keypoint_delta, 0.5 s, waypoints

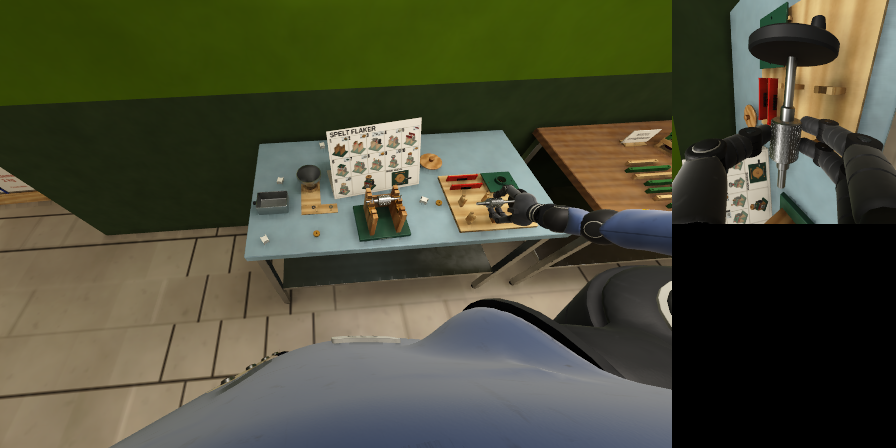R 618 765 591, -6 67 74, 5 75 -66, 32, tips 0 -25 176, 15 29 178, -15 28 178. Base. Camera 903, -1 84 54, 100 1 0

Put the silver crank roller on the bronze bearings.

R398424504509510490511489510t500529488i500472489m500474491 B500500500
